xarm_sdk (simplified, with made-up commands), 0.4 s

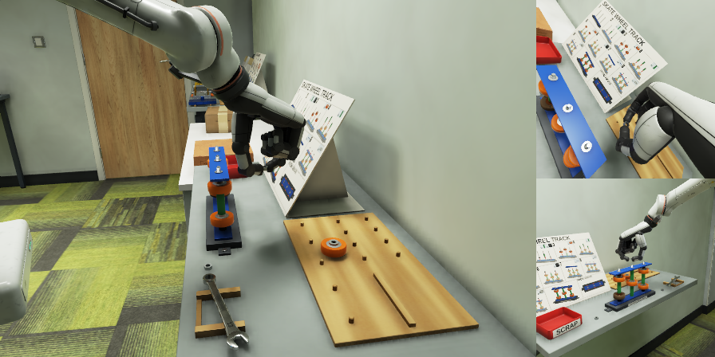R 634 -161 939, 3 2 -100, 98 18 3, 0, tips 25 51 154, 26 81 157, 9 64 91, -14 60 82, -31 58 74. Base. Camera 313 -785 1192, 43 83 -35, 88 -47 -2
arm.set_servo_cartesian([633.8, -161.0, 938.8, 178.3, -0.9, 100.2])
arm.set_gripper_position(1)
arm.move_thumb(24.6, 50.7, 154.2)
arm.move_index(26.0, 80.9, 156.6)
arm.move_middle(9.2, 63.5, 91.3)
arm.move_ring(-14.0, 60.5, 81.6)
arm.move_little(-30.6, 58.4, 73.6)
base.move(0.0, 0.0, 0.0)

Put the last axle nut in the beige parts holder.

arm.set_servo_cartesian([701.3, -196.4, 864.9, 177.7, -0.1, 90.9])
arm.set_gripper_position(2)
arm.move_thumb(25.1, 52.9, 153.2)
arm.move_index(26.0, 77.2, 155.2)
arm.move_middle(9.2, 63.6, 91.2)
arm.move_ring(-14.2, 60.8, 81.3)
arm.move_little(-30.1, 58.4, 73.6)
base.move(-0.1, -0.1, 0.0)
